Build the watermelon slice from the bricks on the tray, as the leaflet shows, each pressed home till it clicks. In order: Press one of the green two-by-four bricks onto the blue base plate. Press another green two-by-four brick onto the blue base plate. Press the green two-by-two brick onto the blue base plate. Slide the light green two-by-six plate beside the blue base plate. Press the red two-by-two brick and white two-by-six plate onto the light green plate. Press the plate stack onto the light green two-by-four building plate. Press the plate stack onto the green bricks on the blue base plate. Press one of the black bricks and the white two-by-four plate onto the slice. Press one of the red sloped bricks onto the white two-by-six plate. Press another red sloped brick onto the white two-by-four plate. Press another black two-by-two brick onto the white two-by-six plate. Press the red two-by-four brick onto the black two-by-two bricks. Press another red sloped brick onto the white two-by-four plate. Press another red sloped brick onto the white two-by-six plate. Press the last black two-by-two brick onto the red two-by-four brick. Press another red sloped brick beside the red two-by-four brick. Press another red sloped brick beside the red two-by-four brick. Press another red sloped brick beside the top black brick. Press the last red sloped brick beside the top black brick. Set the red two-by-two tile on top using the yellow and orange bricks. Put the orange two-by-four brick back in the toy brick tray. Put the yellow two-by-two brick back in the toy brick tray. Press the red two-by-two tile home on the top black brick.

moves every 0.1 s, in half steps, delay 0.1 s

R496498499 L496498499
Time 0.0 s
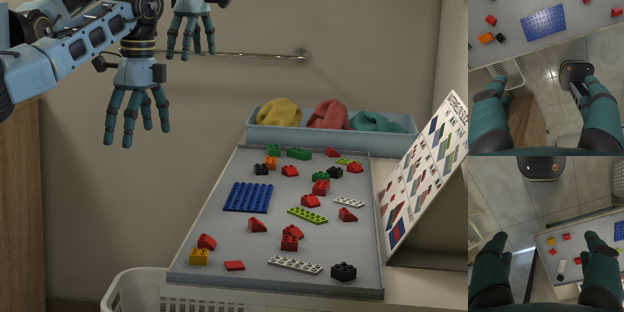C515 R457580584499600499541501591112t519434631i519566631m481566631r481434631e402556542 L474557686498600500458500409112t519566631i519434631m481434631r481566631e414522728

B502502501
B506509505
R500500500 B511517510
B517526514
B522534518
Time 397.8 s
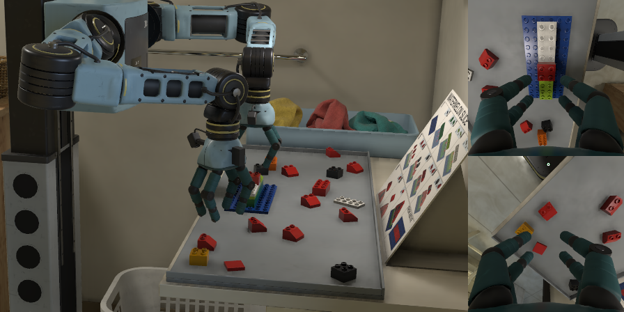C515 R494615588500600500574500568042t518470631i519529631m481530631r481471631e426552555 L513616679500600502401500515042t518529631i519471631m481471631r481529631e509548753

L498498502
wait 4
L510500513500494500500
L524498527500486500500
L543498547500474500500
L557498563500464500500
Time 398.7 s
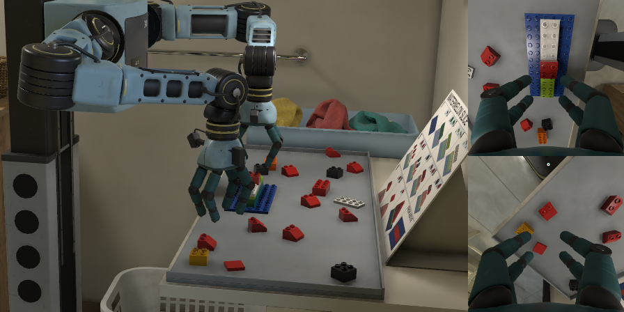C515 R494615588500600500574500568042t518470631i519529631m481530631r481471631e426552555 L514616680500600502401500513042t518529631i519471631m481471631r481529631e508548754

L564500570500458500500
L566502572500456500500
L564506570500456500500
L564508568500454498500
L563510566500454498500
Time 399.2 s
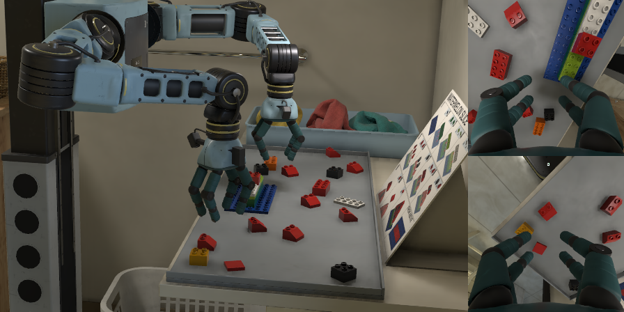C515 R494615588500600500573500568042t518470631i519529631m481530631r481471631e426552555 L527616694499600501401499484042t518529631i519471631m481471631r481529631e505548765

Re502506500 L563510566500454498500e488500528
L563510566502456500500
L562510569502456500500
L561510567500456500500
L561510567500456498500
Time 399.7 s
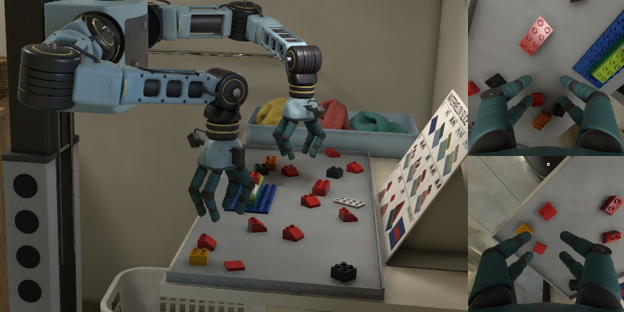C515 R494615588500600500574500568042t518470631i519529631m481530631r481471631e426553555 L540618707498600501412499453042t518529631i519471631m481471631r481529631e503548771

L561512565500456498500
L561516565502456498500
L558522561502456498500
L556528555502456498500
L544532545500462498500
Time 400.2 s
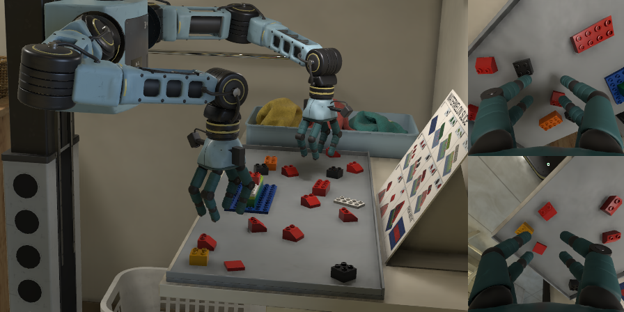C515 R494615588500600500574500568042t518470631i519529631m481530631r481471631e426553555 L553621721498600501431499427042t518529631i519471631m481471631r481529631e501550774

L532532530500472498500
L518524518500484498500
hold
hold
hold
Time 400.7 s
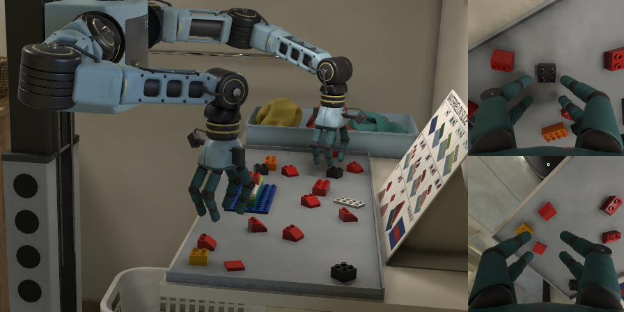C515 R494615588500600500574500568042t518470631i519529631m481530631r481471631e426553555 L560627727498600500446499416042t518529631i519471631m481471631r481529631e502553772

hold
L498498500500500500500
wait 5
L496500501
hold
hold
hold
L498502500
L498508500
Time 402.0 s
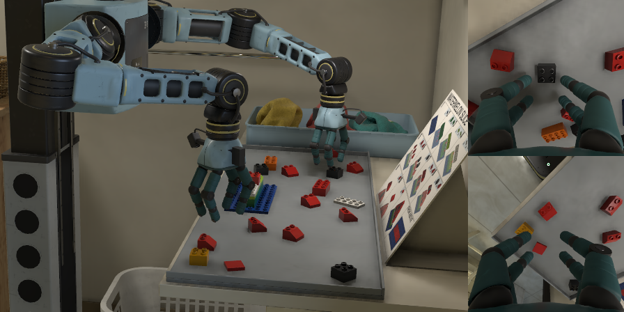C515 R494615588500600500574500568042t518470631i519529631m481530631r481471631e426553555 L559627727499600501447500415042t518529631i519471631m481471631r481529631e502553772

L498518500
L498526500
L498530500
L498530498
L498526498
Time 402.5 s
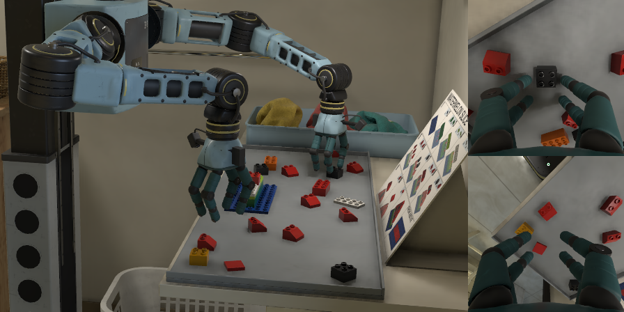C515 R494615588500600500574500568042t518470631i519529631m481530631r481471631e426553555 L559632727498600501447500415042t518529631i519471631m481471631r481529631e502555772

L498520500
hold
L498504502
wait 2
Lt500495500i500505500m500505500r500495500
hold
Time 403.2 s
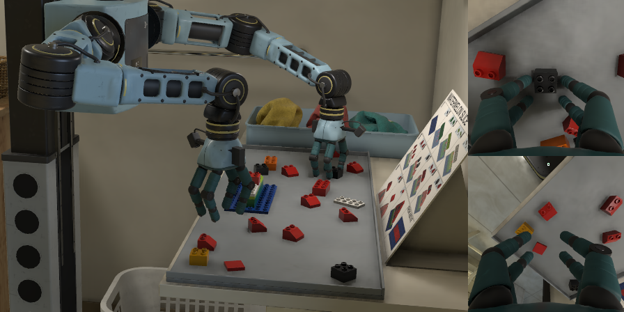C515 R494615588500600500574500568042t518470631i519529631m481530631r481471631e426553555 L559635726499600501447500415042t518529631i519471631m481471631r481529631e502557771

hold
Lt500495500i500505500m500505500r500495500
Lt500495500i500505500m500505500r500495500
hold
Lt501500500i500501500m500505500r500495500
